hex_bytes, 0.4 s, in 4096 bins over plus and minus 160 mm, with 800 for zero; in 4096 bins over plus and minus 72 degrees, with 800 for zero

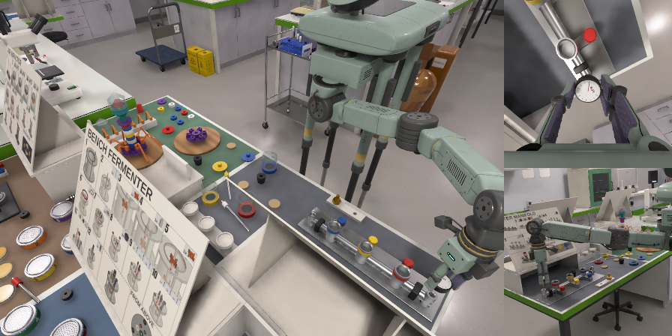R 420 618 303, -1 100 1, 97 1 25, 42. Base. Camera 729, -1 66 75, 100 2 0

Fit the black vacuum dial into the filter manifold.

7DB803850800800800BAB800800800
